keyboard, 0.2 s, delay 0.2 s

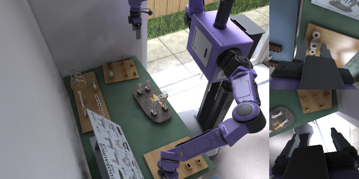R -18 708 1143, 0 100 0, -22 0 98, 94. L 110 1004 341, 0 100 0, -49 0 87, 40. Base. Camera 1822, -3 74 68, 100 4 0

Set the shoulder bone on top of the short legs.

L> f1
